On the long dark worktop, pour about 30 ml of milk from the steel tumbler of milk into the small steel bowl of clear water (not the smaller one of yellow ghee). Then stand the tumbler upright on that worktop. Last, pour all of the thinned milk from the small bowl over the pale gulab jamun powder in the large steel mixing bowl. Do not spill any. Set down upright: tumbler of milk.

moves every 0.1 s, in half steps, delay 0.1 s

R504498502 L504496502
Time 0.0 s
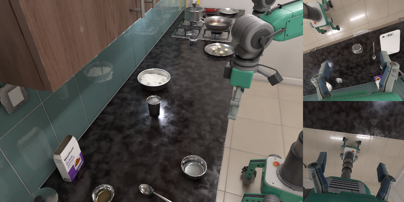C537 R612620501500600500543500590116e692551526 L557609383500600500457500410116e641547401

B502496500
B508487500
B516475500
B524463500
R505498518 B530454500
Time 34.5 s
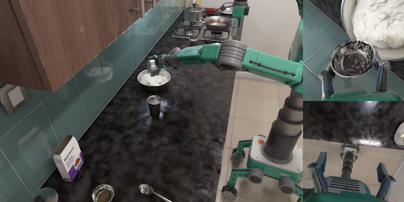C537 R606620548500600500543500590116e686550573 L494668549434550556497573432088e574607454

L514496502497512528500
L512494502499508522500
L508492502500504514500
L506494504500502506500
hold
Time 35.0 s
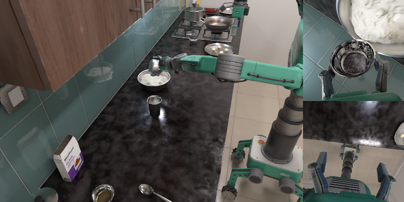C537 R606620548500600500543500590116e686550573 L496667549431541559484571432088e572614447

hold
hold
hold
hold
hold
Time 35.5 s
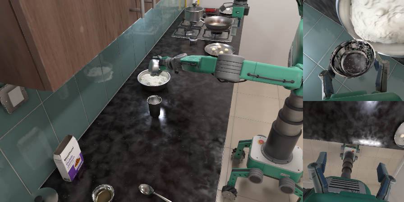C537 R606620548500600500543500590116e686550573 L495667549431541559484571431088e572614447

hold
hold
L504496500
hold
hold
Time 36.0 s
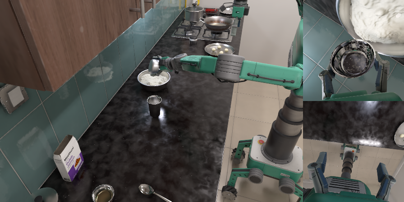C537 R606620548500600500543500590116e686550573 L496667549431541559484571431088e572614447

hold
hold
hold
hold
hold
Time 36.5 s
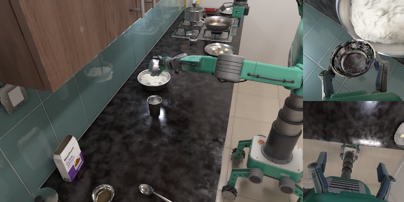C537 R606620548500600500543500590116e686550573 L496667549431541559484571431088e572614447

hold
hold
hold
hold
hold
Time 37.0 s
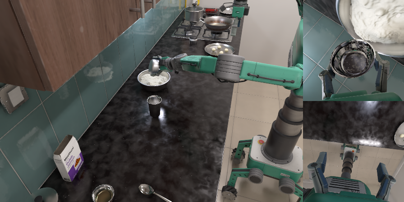C537 R606620548500600500543500590116e686550573 L496667549431541559484571431088e572614447

hold
hold
hold
hold
hold
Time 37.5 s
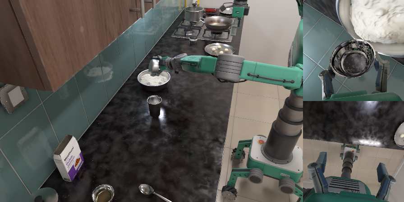C537 R606620548500600500543500590116e686550573 L496667549431541559484571431088e572614447

hold
hold
hold
hold
hold
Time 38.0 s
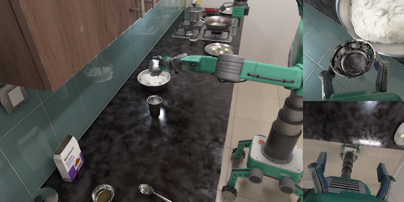C537 R606620548500600500543500590116e686550573 L496667549431541559484571431088e572614447

hold
hold
hold
hold
hold
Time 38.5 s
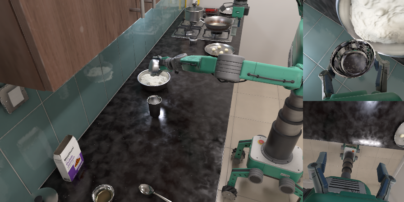C537 R606620548500600500543500590116e686550573 L496667549431541559484571431088e572614447

hold
hold
hold
hold
hold
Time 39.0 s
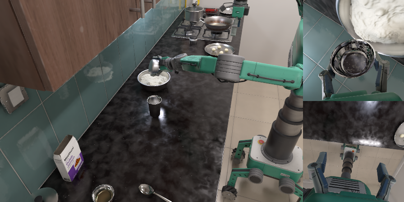C537 R606620548500600500543500590116e686550573 L496667549431541559484571431088e572614447

hold
hold
L500496500500498494500
L496496500500496488500
L494496498501492480500e516456543
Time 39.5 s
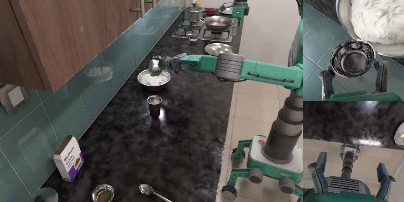C537 R605620548500600500543500590116e686550573 L495668549433545558489572431088e572612449

L494500498503490474500
L492498496505488470500
L492494496505486474500
L492490496505486480500e520476549
L496496496503486480500e498510514
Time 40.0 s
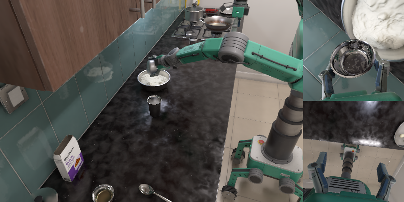C537 R606620548500600500543500590116e686551573 L491667548438557554511575434088e579600463

L498500494505486478500
L498502492507484476500
L496504488511478470500
L493502484515470461500
L495502482519462459500
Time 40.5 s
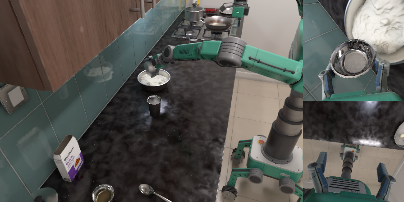C537 R605620548500600500543500590116e686550573 L489669546444568548541573445088e575607460

L497502482521460461500
L501496484523458465500
L507492478523456467500
L513484466525456471500
L518478449527456475500
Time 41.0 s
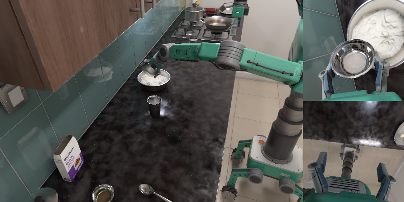C537 R605620548500600500543500590116e686550573 L489669540450575543577561483088e575606458

L524476431527454477500
L529478415527454479500
L535480401529456483500
L538482391529460485500
L540484385528462487500e544430440
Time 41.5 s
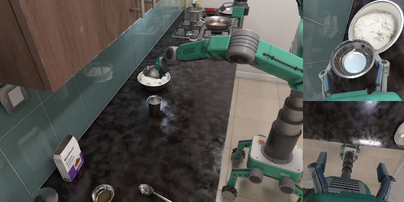C537 R605620548501600500543500590116e686550573 L496664517446572542584546530088e582589440

L540488381528464491500
L542492380526466493500
L542496378524470495500
L542498376522472495500
L542500374522472497500e537466479
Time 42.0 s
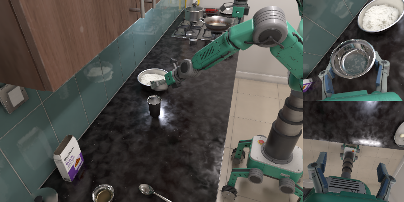C537 R606620548501600500543500590116e686551573 L506663485438566542573529562088e597569436

L540504373522474499500
L540508373520476501500
L540510375518478501500
L540512375518478501500
L540516375518480503500
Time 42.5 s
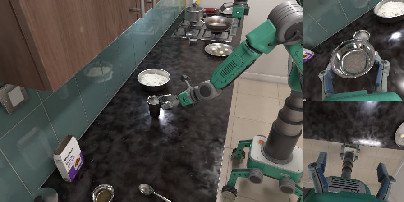C537 R605620548501600500543500590116e686551573 L516666452429558539557515581088e605565421

L540520375518482503500
L540526377516482503500e510524430
L538532379514482504500e487520478
L538538381512482506500e468524503
L538542385512484506500e460538499
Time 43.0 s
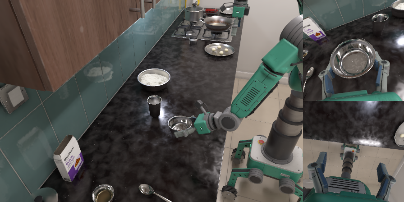C537 R606620548500600500543500590116e686551573 L525674419421550536543504590087e606570408

L536548391508486504500e467550471
L533554399504490502500e478556447
L527558415502494502500e484560441
L522558435502496500500
L517552457
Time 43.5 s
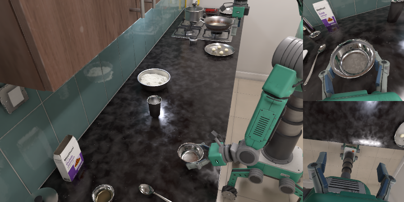C537 R605620548500600500543500590116e686551574 L533690394418547532536500593087e600583397

L511542476
L508530490
L504516498
L502504500
hold
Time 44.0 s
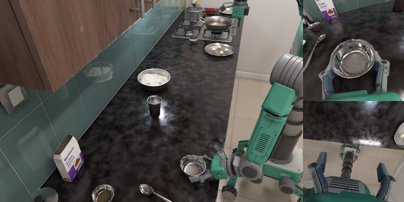C537 R606620548500600500543500590116e686551574 L534697391418547532536500593087e599590392

hold
hold
L504496502498500500528
hold
hold
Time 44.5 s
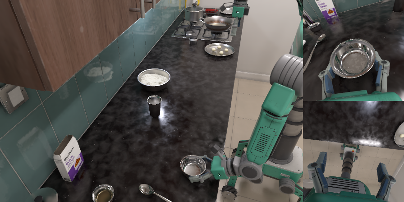C537 R606620548500600500543500590116e686551574 L534697391418547531536501593092e599590392

hold
hold
hold
hold
L510490500
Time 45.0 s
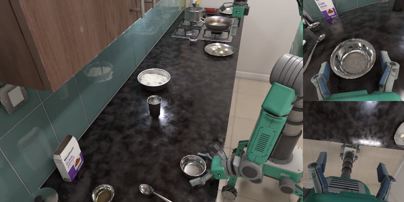C537 R606620548500600500543500590116e686551574 L534697391418547531536501593116e599590392

L518480497
L526458493
L532436491
L528416491e510444550
L522408495e502444568
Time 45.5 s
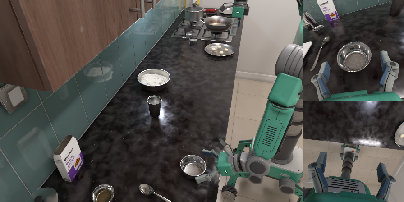C537 R606620548500600500543500590116e686551574 L540685389418547531536501593116e603580398

L516410497e508448562
L512418500e510458554
L508438498e500474546
L504462500e491490534
L502482500e492500514
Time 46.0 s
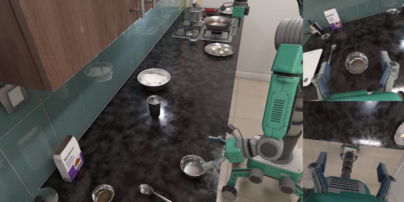C537 R606620548500600500543500590116e686551574 L542668389418547531536501593116e604569413

L502492500e494504502
hold
hold
hold
hold
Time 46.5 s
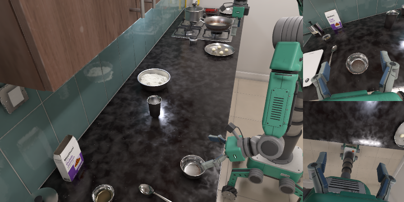C537 R606620548500600500543500590116e686551574 L542667389418547531536501593116e604569414

hold
hold
hold
hold
hold
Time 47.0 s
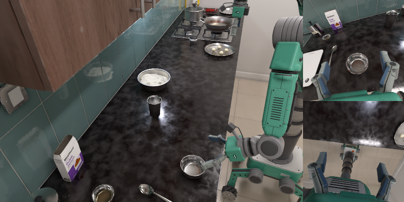C537 R606620548500600500543500590116e686551574 L542667389418547531536501593116e604569414

hold
hold
hold
hold
hold
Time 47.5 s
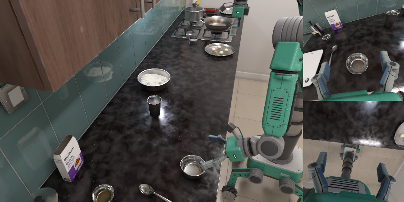C537 R606620548500600500543500590116e686551574 L542667389418547531536501593116e604569414

hold
hold
hold
hold
hold
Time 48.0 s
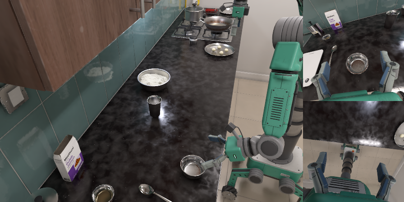C537 R606620548500600500543500590116e686551574 L542667389418547531536501593116e604569414

hold
hold
hold
hold
hold
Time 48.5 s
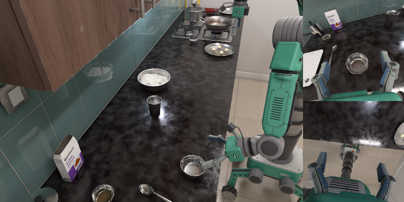C537 R606620548500600500543500590116e686551574 L542667389418547531536501593116e604569414

done
